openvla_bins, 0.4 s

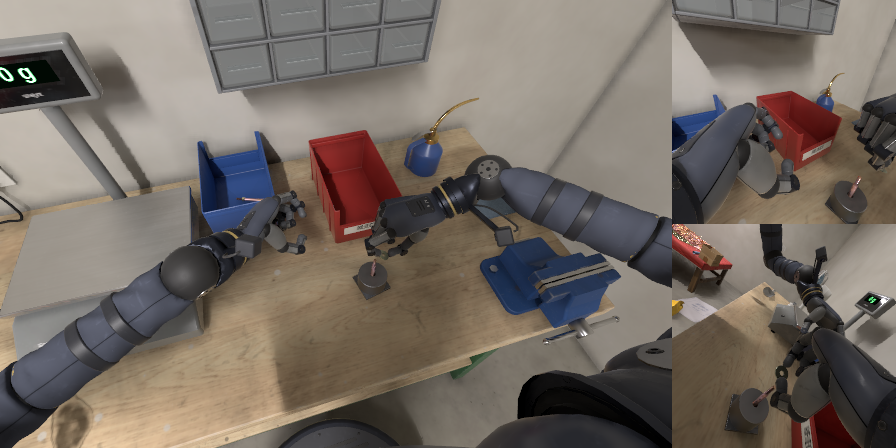R 82 56 607, -40 64 66, -87 -5 -48, 7, tips 18 31 107, 18 62 108, 7 44 65, -10 42 57, -22 41 52. L -54 6 610, 70 22 68, 4 94 -34, 18, tips 17 -23 107, 17 -70 108, 6 -43 74, -10 -40 66, -22 -39 59. Camera 646, 0 -60 -80

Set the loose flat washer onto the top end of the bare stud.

127 128 142 123 116 137 0 128 128 128 128 128 128 128 128 128 128 128 128 128 128 128 128 128 128 128 128 128 50 128 128 128 128 128 128 128 128 128 128 128 128 128 128 128
